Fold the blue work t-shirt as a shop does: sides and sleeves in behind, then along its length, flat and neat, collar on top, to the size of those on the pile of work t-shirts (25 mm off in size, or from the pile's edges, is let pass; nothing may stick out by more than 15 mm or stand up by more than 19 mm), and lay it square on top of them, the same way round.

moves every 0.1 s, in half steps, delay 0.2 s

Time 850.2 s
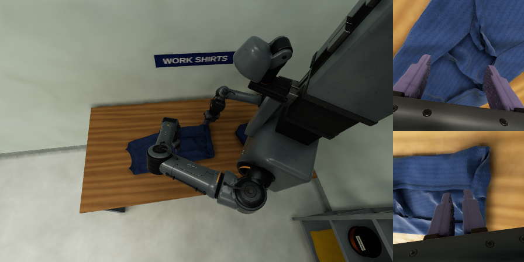C563 R544782409479598495595521525014e629721425 L486784364500600500433500575078e483668306

R484504493501500491500e446472548 L460508501500522500500
R484504493501500491500e445474540 L460510503500522500500
R486506493501500491500e446476533 L462512503500522500500
R487508495503500490497e449478528 L467510503500520500503e506516504
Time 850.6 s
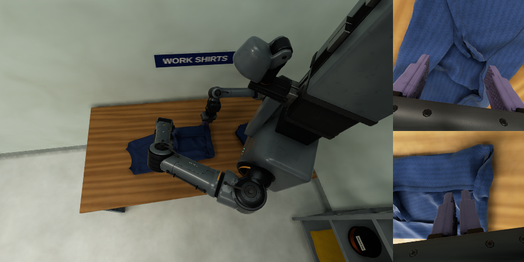C563 R541783408486599496596514525011e617715436 L476786365500600500448500585081e484668309

R485508495503500492505e450480520 L468512500500518500500
R485506495501500493500e455482516 L470516500500516500500
R487506495501500493500e457484511 L473520502501514502500
R487508495501498493494e460486508 L477524501501512502500e513530505
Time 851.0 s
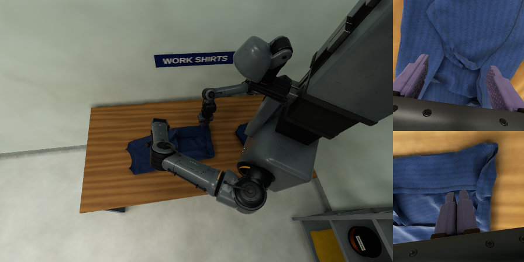C563 R537785406492600498597508525006e606711440 L469788365500600500461501592084e486671311

R489508494500498494500e463490504 L478528498500510500500e518536508
R489508494500500496500e467492503 L478528500500510500503e522534512
R490508496502500495500e470492500 L482524503501510502500e523534514
R490506497502500495500e473494498 L485522500500508500500e524532512
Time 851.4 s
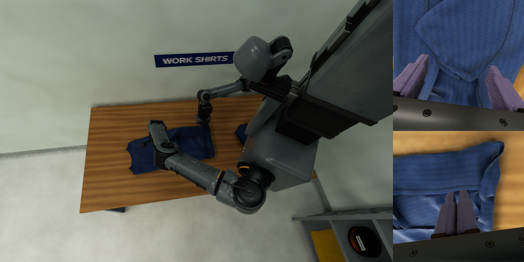C563 R535786405497600499597503525001e598708442 L463794365500600500470500595084e490678313

R492504497 L491516499
hold
hold
hold
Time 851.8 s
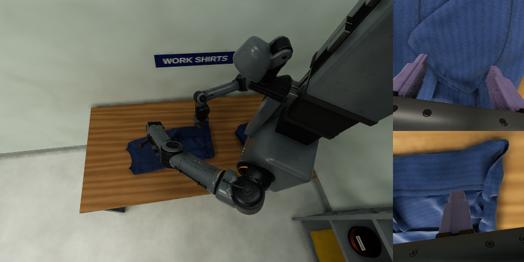C563 R533788405500600500597500525000e594707441 L461798365500600500474500597087e494683316

hold
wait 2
R503500501 L501500497 B501502498
L505500496 B502503496
R502500499500498500500 L507498495500498500500 B503505495
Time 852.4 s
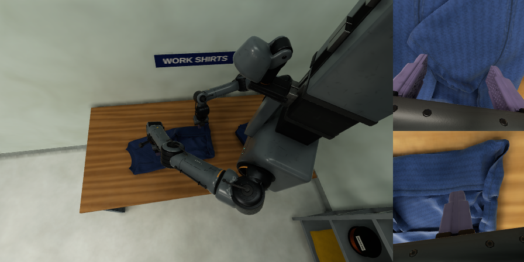C563 R533788405500600500597500525000e595707441 L461798365500600500475500597087e493683315

R505500502500496500500 L508500494500496500500 B504506493
R507500501500496500500 L510500492500496500500 B505508491
R507500501500496500500 L512500493500496500500 B506509490
R507500501500496500500 L513500490500496500500 B507510489
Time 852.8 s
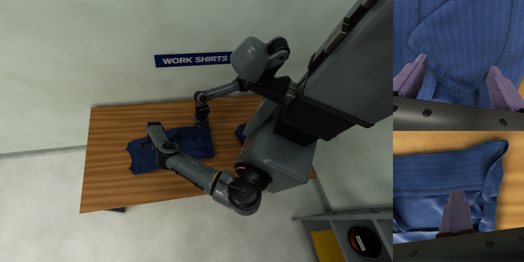C563 R533788405500600500597500525000e595707440 L461798365500600500475500597087e488682313

R508500503500496500500 L515500489500496500500 B508511488
R508500503500494500500 L518500491500494500500 B508512487
R509500505500494500500 L517500489500494500500 B508513486
R510500504500494500500 L517500489500494500500 B508513485
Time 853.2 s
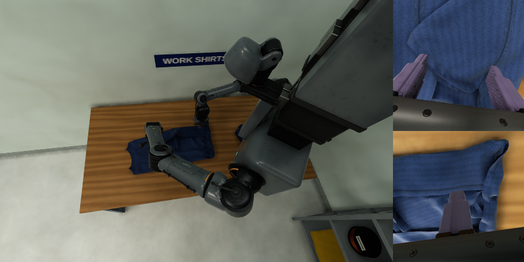C563 R533788405500600500597500525000e596707438 L461798365500600500474500597087e480681311

R510500503500494500500 L517500489500494500500 B509513485
R510500504500494500500 L520500490500494500500 B509513485
R509500505500494500500 L517500489500494500500 B509513485
R510500503500494500500 L517500489500494500500 B508512486
